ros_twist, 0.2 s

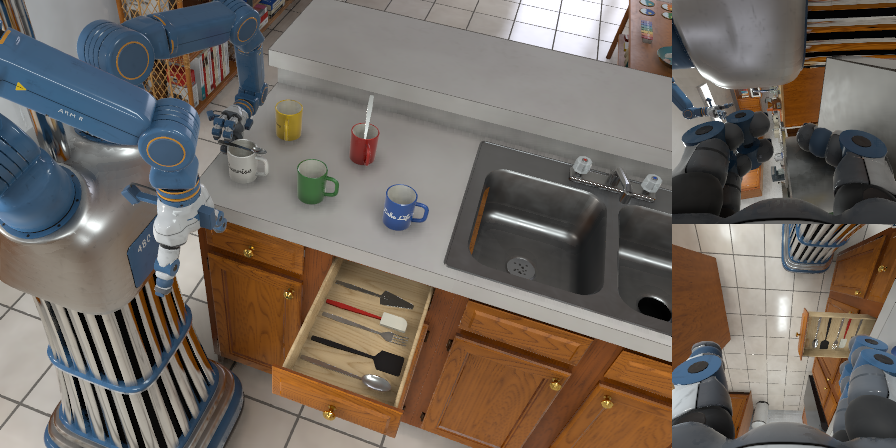R 400 -201 1286, 0 0 -100, 0 100 0, 115, tips 0 -72 116, 15 70 117, -15 70 117. L 130 402 978, 7 -99 -12, 0 12 -99, 22, tips 0 23 107, 15 -21 109, -15 -21 110. Camera 771 -715 1975, -19 68 -71, 94 34 7

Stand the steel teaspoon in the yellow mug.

right_twist: {linear: {x: 0.000, y: 0.000, z: 0.000}, angular: {x: 0.00, y: 0.00, z: 0.00}}
right_gripper: {position: 0.115}
right_thumb: {thumb_x: 0.000, thumb_y: 0.000, thumb_z: 0.000}
right_index: {index_x: 0.000, index_y: 0.000, index_z: 0.000}
right_middle: {middle_x: 0.000, middle_y: 0.000, middle_z: 0.000}
left_twist: {linear: {x: 0.005, y: -0.001, z: -0.001}, angular: {x: 0.00, y: 0.00, z: 0.00}}
left_gripper: {position: 0.013}
left_thumb: {thumb_x: 0.000, thumb_y: -0.017, thumb_z: 0.005}
left_index: {index_x: 0.000, index_y: 0.026, index_z: 0.005}
left_middle: {middle_x: 0.000, middle_y: 0.026, middle_z: 0.000}
